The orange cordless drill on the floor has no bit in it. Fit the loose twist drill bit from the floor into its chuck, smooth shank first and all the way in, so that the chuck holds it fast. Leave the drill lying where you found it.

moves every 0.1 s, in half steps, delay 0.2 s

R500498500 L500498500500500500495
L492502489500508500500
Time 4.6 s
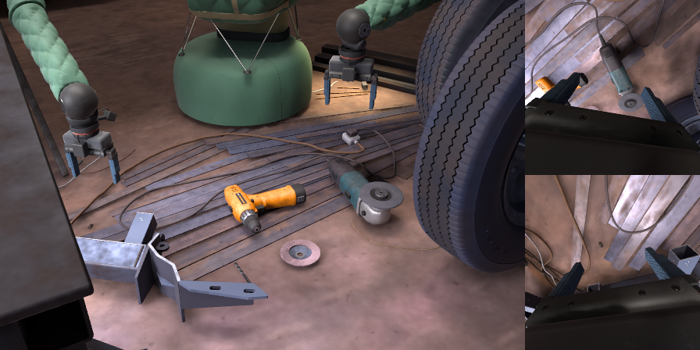C532 R381690552495600494595503468110e323586651 L549662598503600499595497469110e646583670

R500496500 L478512470500522500486
L461524448500538500500
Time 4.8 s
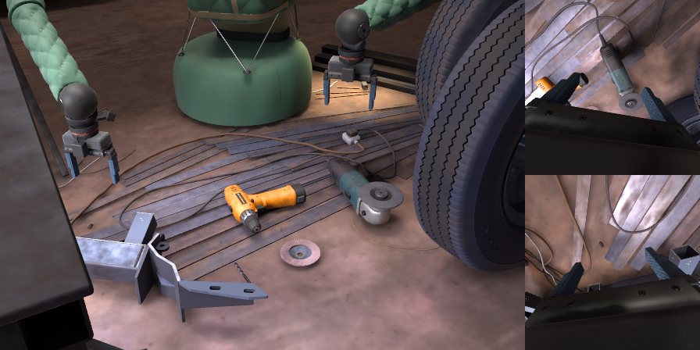C532 R381690552495600494595503468110e322586651 L548662598503600499595497469110e646583669

L450532430498550498500
R502498502 L444538419498558498491
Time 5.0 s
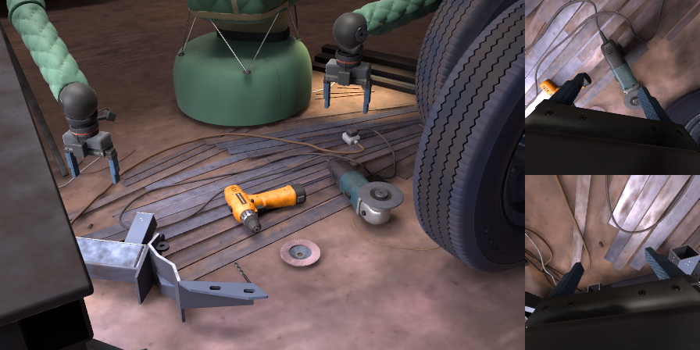C532 R381690552495600494595503468110e322586651 L546664594503600499591497459096e644592669

R500498502 L438542410500564500500
L432544403500570500491
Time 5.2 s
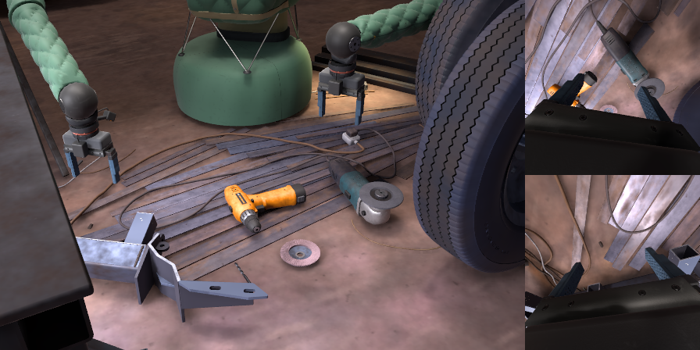C532 R381690551495600494595503468110e322586651 L541668586503600498581497442087e638608665

L430544402498570500500
L430542404496568501490
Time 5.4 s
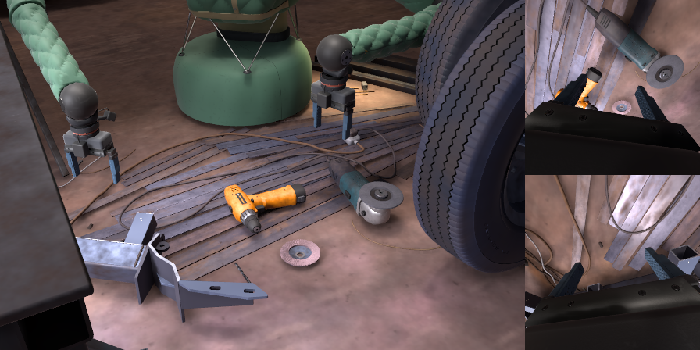C532 R381690552495600494595503468110e323586651 L535673575502600498565498424078e629620658

L430544402498570500500
L432542401498570498491
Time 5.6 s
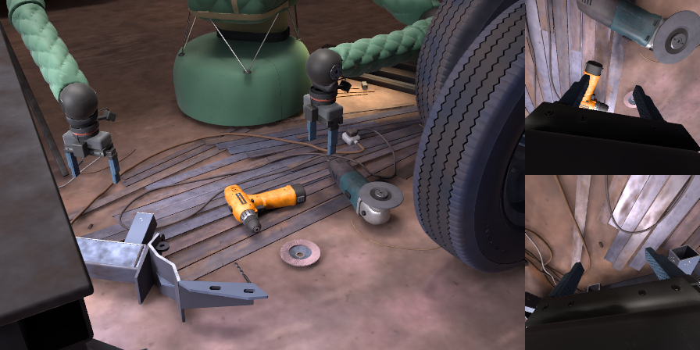C532 R381690552495600494595503468110e322586651 L528678565501600498544498410069e620628650

L433540405498568500500
L432542403496570501491
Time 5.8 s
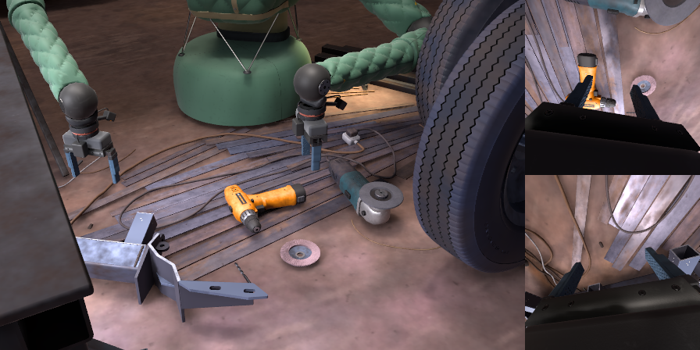C532 R381690552495600494595503468110e322586651 L521683553500600498519498402060e610633642

L432542401496570501500
L432546403498568500492
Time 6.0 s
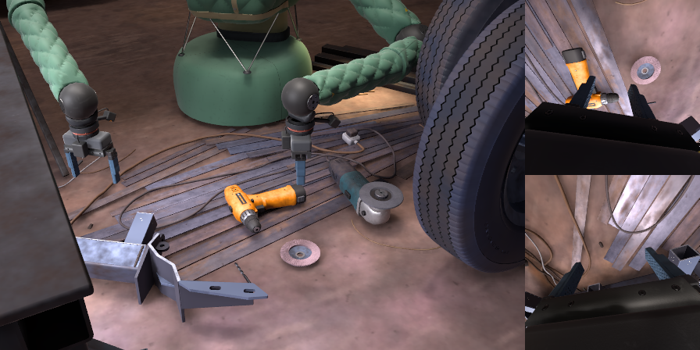C532 R381690552495600494595503468110e322586651 L514687542500600498493498400051e600636634

L430554404498568500500
L435560407498568500493
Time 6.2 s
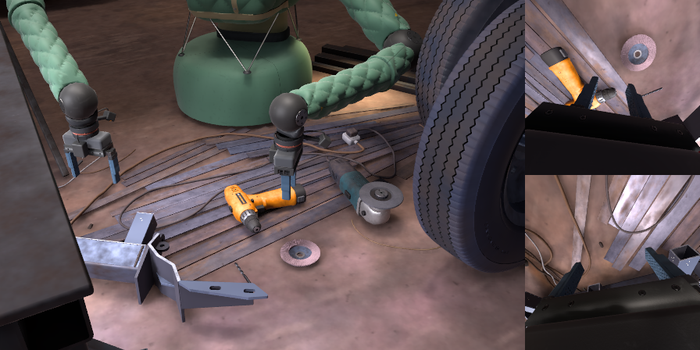C532 R381690552495600494595503468110e322586651 L507692531499600498468497405042e590637627

L440560410496564501500
L443560415496558501495
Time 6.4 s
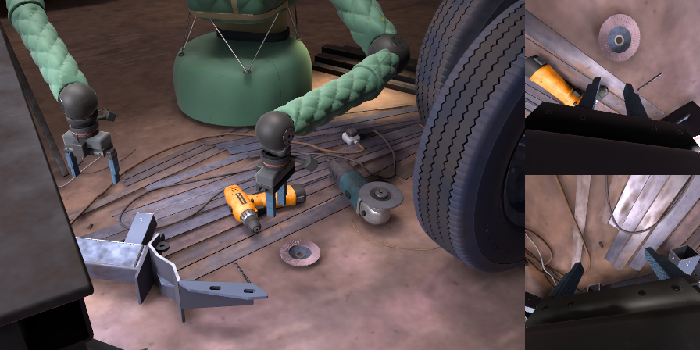C532 R381690552495600494595503468110e322586651 L499699520498600498446498416035e578638619

L452554430498550500500
L461544444498540500500
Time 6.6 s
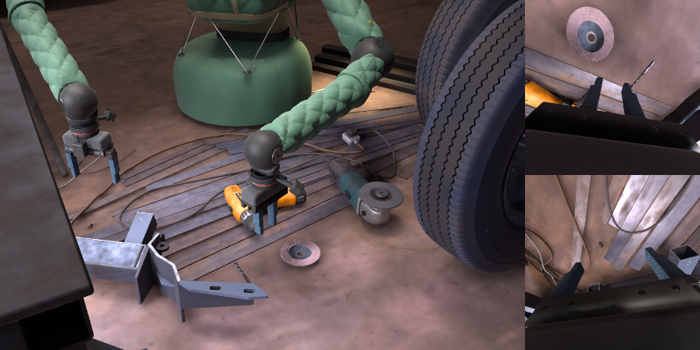C532 R381690552495600494595503468110e322586651 L492705510497600499428497431030e566637613

L474530460496528501500
L485518474496518501500
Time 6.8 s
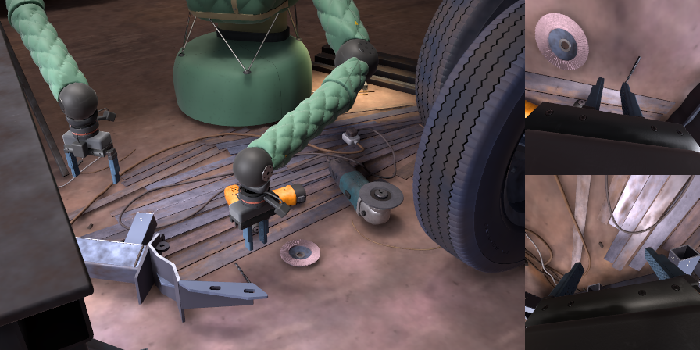C532 R381690552495600494595503468110e322585651 L486711502497600500417497445030e554637608

L498508488498508498500
L499502496498502498503
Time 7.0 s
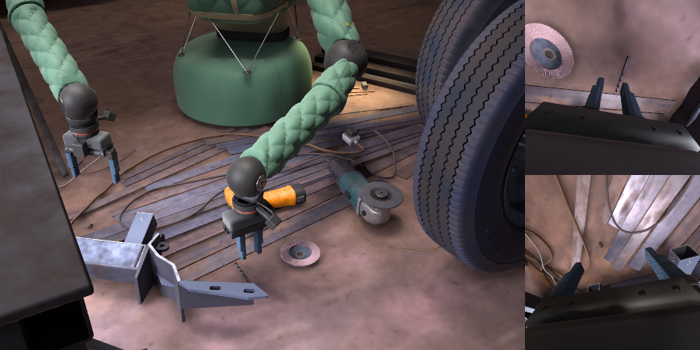C532 R381690552495600494595502468110e322585651 L483714498496600499412496453030e547636606

L502498500498500500500
hold
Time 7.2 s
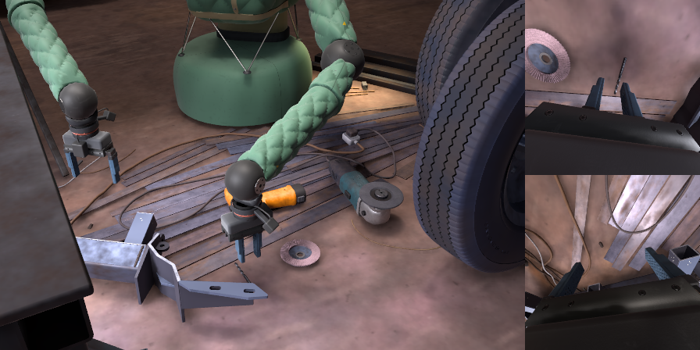C532 R381690552495600494595502468110e322585651 L483714498497600499411497455030e544636605

L502498500500500500495
hold
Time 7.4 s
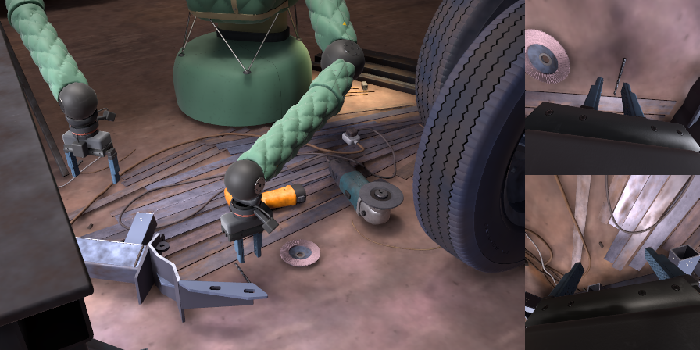C532 R381690552495600494595502468110e322585651 L483714497497600498411496455033e545636605

hold
R500498500
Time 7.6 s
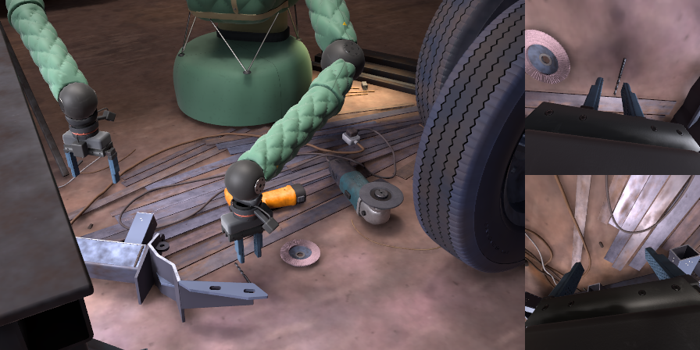C532 R381690552495600494595502468110e322585651 L483715497497600499411497455030e545636605

L500498502
hold
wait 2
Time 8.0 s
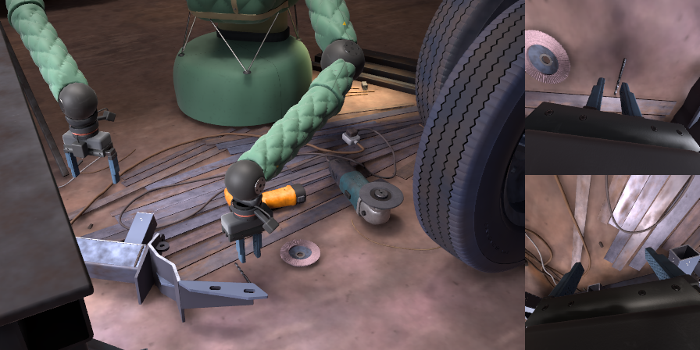C532 R381690552495600494595502468110e322586651 L483715497497600499411497455028e545636605

hold
hold
L500496500
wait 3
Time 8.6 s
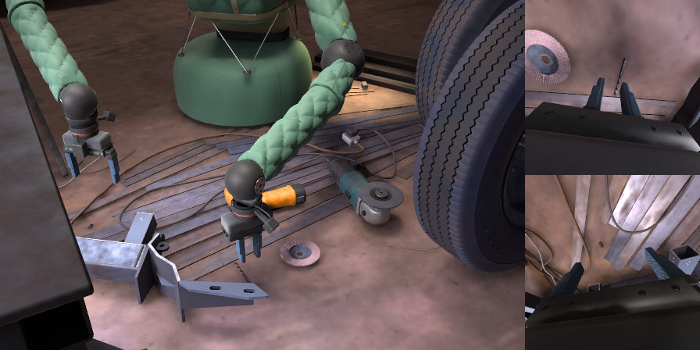C532 R381690552495600494595502468110e322586651 L483714497497600499411497455028e545636605

L486514503500500500503
L474530505
L473542507
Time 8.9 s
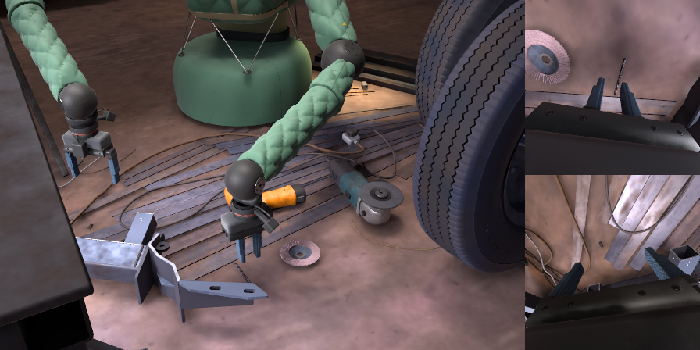C532 R381690552495600494595502468110e322585651 L483714497497600499411497455028e545636605

L482542503500500502494
L490538502
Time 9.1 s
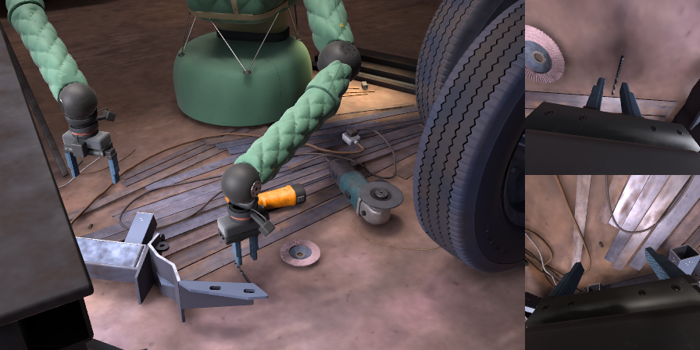C532 R381690552495600494595502468110e322586651 L480718498497600499411497455032e541637605

L496528503498500500500
L500514502
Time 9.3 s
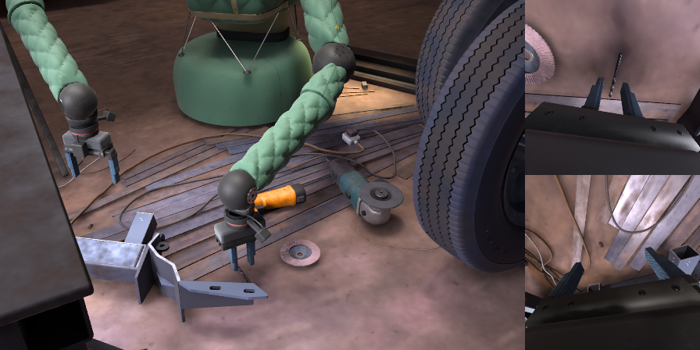C532 R381690552495600494595502468110e322585651 L478723498497600499411497455031e538638605

L502506502500500500474
R502496500
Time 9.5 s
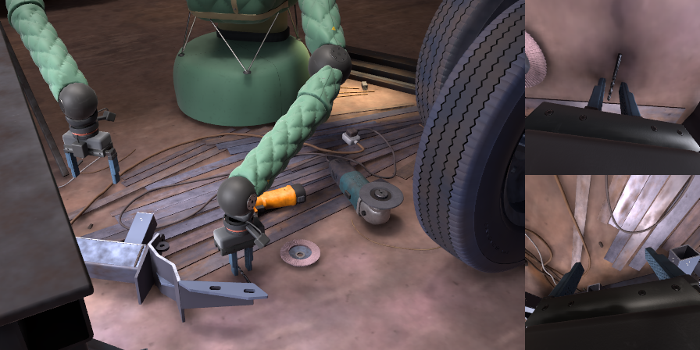C532 R381690552495600494595502468110e322585651 L477726498497600499411496455026e536639606

hold
L500498500
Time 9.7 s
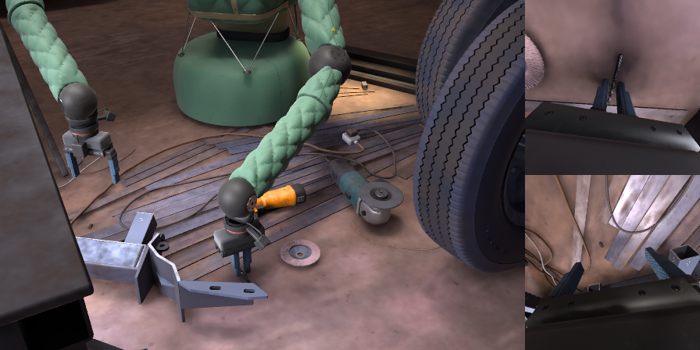C532 R381690552495600494595502468110e322585651 L478727498497600499411496455005e536639606

L500494500
R500498502 L500472500
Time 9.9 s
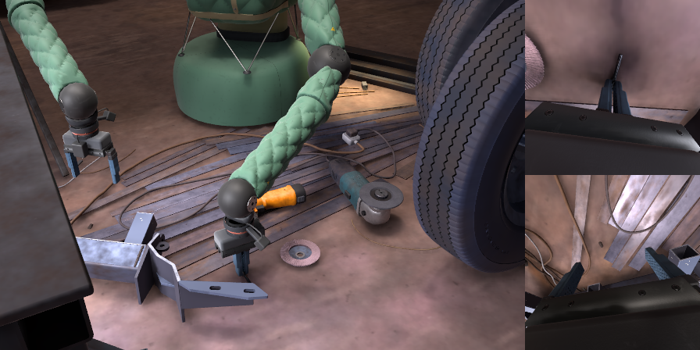C532 R381690551495600494595502468110e322585651 L478727498497600499411496455005e536639606

L500444502500498500500
L505412503500482500500
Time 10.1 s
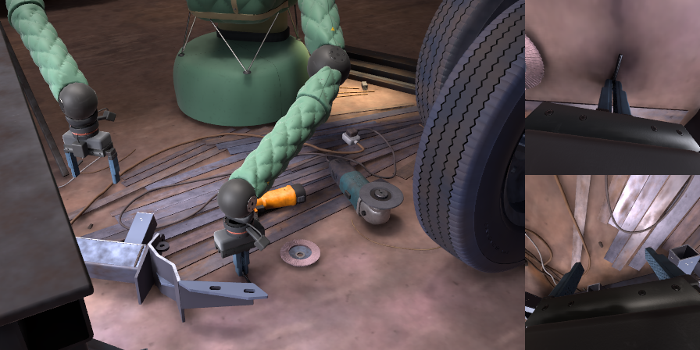C532 R381690551495600494595502468110e322585651 L478727498497600499411497455005e536639606

R500496500 L507398505500466500500e542478494
L513424506500452500500
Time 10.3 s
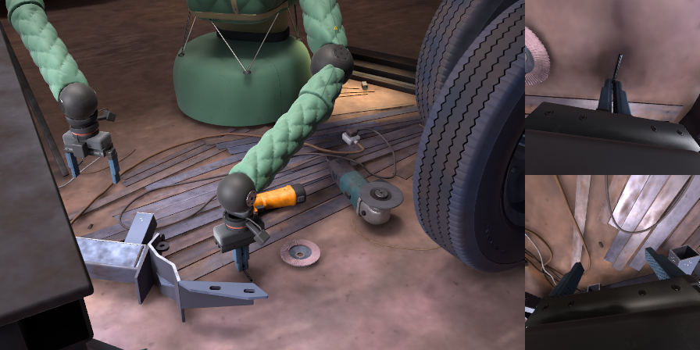C532 R381690552495600494595502468110e322585651 L478721498497600498411497454005e539638606

L514458509500444502500
L510484508502452502500
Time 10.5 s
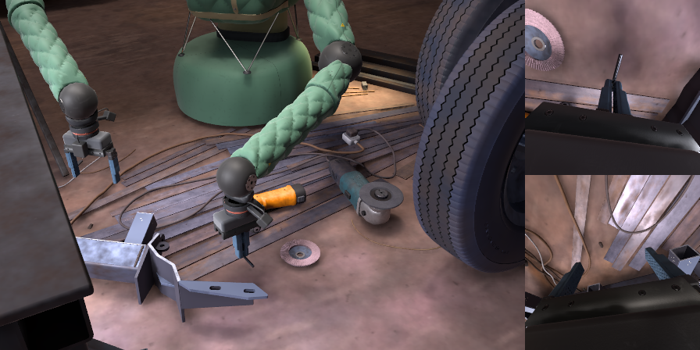C532 R381690552495600494595502468110e322585651 L479711499497600498417496444005e544636605

L509490504500466500500
L505496503500482500500
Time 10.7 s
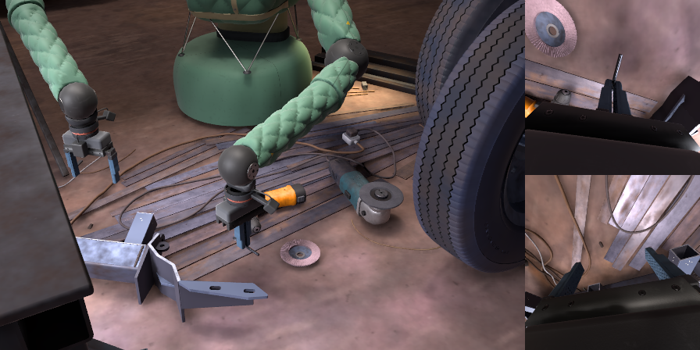C532 R381690552495600494595502468110e322586651 L481706501497600497430496429005e548636606

L504498501
hold
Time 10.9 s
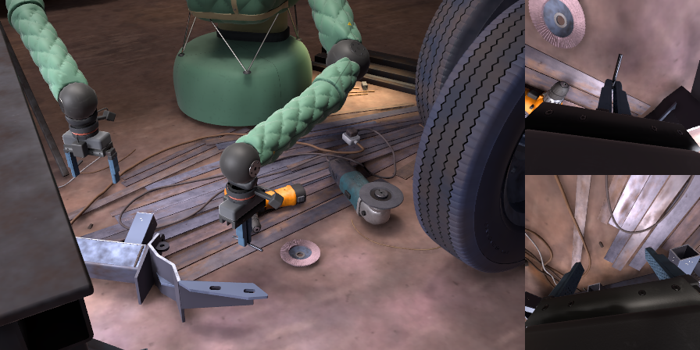C532 R381690552495600494595502468110e322586651 L481705502498600497440496420005e548636606

hold
hold
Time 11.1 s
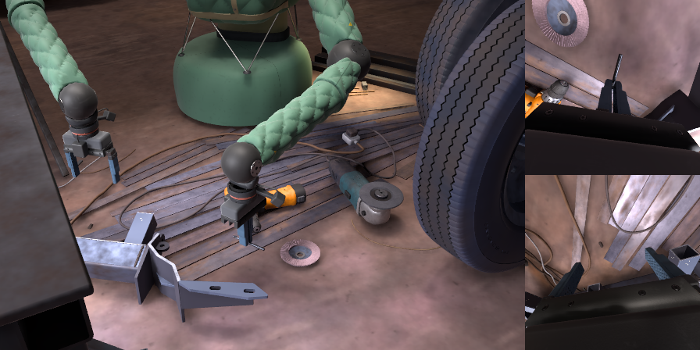C532 R381690552495600494595502468110e322586651 L482705502498600497442496418005e549636607

L503500504500480502500
L505502507503458506500
